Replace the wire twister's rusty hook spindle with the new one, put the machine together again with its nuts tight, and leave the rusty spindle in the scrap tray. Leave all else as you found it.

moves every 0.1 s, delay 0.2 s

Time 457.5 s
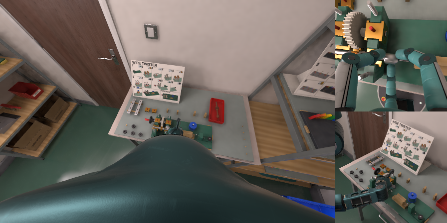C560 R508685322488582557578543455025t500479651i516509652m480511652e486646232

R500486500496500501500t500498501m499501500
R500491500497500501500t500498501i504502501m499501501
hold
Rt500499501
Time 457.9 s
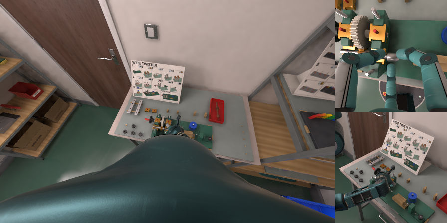C560 R508680322488585552578541452026t500478652i518510652m481511652e488646233

hold
R500499501t500502500i498499500m502499500
R498492502498502499500i497498499m503498499
R496485503495503498500t500510496i488493494m512493494
R494481506492505498500t500503500i497498500m503498500
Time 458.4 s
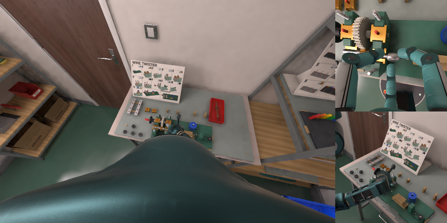C560 R508679322488585550577540451028t500478653i519511652m480511653e488647233

R492480510490507498500t500507497i492495496m508495496
R486485519489509499500t500498502i504502503m496502503
R481492527489509499500t500504499i496497498m505497498
R478496531490509500500t500510495i488493493m512493493
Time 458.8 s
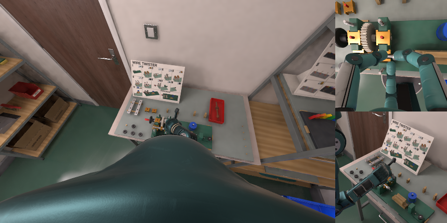C560 R505671326495592540574530439011t500485650i512507649m488507650e494648235

R476497532491508500500t500498501i503502502m497502502
R476498533492507501500
R476499533492507501500t500492504
R477501532492508501500
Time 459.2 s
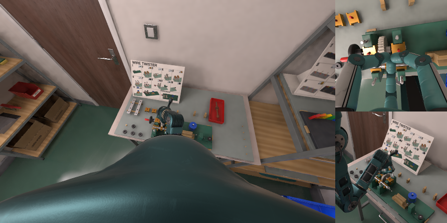C560 R495669338500597526565519427007t500487650i509505649m490506649e501649250

R477502532492508501500
R478505532492508501500
R479508531493507501500
R479512530494507502500
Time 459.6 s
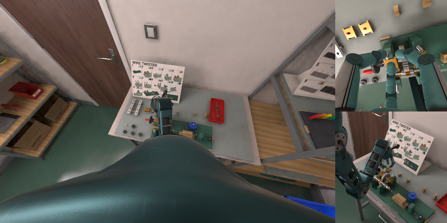C560 R484670352502599513556510418019t500482652i515509652m484509652e500647270

R480515529494506502500
R482521526496505501500
R485528521497504501500
R490531514
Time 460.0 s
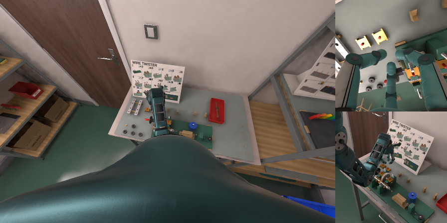C560 R475676365501600502547502412020t500482653i516509652m484509653e495642285

R494530509500501501500
R496525504
R498519501
R499511500
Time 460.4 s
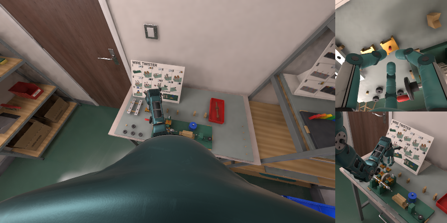C560 R471689370500600499544499410020t500482653i516509652m484509653e493639290

hold
hold
hold
R501505499t500501500i499500500m501500500
R501510499
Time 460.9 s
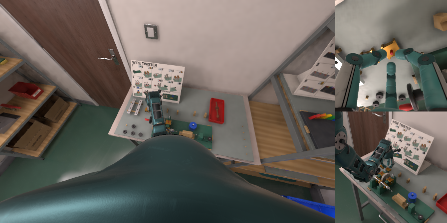C560 R470693370500600500544500410020t500482653i516509652m484509653e493639290

R501512499
R501510500
R500507500
R500504500
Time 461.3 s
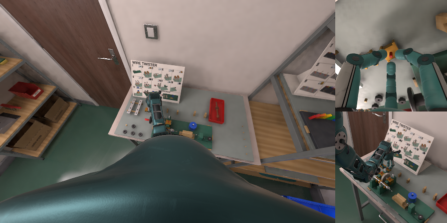C560 R471696370500600500544500410018t500483653i515509652m485509653e493639290

hold
hold
Rt500503500i498499500m502499500
Rt500505500i496498500m504498500
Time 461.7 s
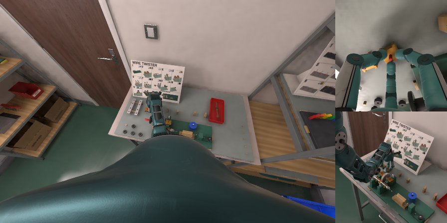C560 R471698370500600500544500410018t500483652i515509652m485509652e493639290

hold
Rt500505500i496498500m504498500
Rt500505500i496498500m504498500
Rt500505500i496498500m504498500
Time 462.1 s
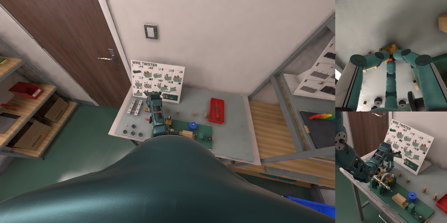C560 R471698370500600500544500410010t500487652i512507652m488507652e493639290

Rt500499500i496498500m504498500
Rt500502499i498499499m502499499
Rt500507496i493496495m507496495
Rt500513494i488493492m513493492
Rt500514492i484491489m516491489
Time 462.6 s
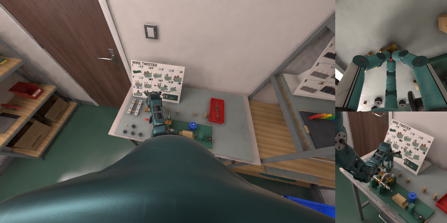C560 R471698370500600500544500410004t500489653i509505653m491505653e493639290

R500499499t500513493i485491490
R500496499
R500490499
R501485499
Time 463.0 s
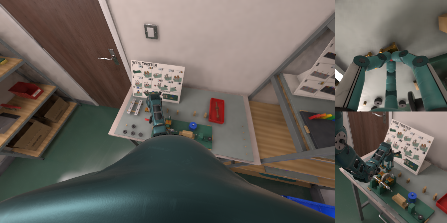C560 R471698370500600500544500410001t500492652i508505652m492505652e493639289

R502479498
R503474497
R506470495
R508469493
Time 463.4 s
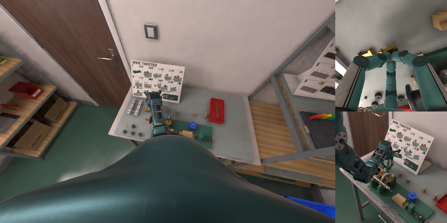C560 R471692369500600500544500410001t500492652i508505652m492505652e493640289

R509468491499501500500
R511469488
R515473484500502500500
R518478480
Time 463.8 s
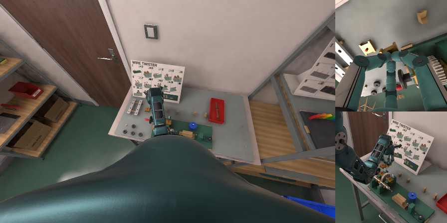C560 R474679367500600500544500410001t500492652i508505652m492505652e494640288

R519484478499501500500
R520488476499501499500
R520491474499502499500
R519493473
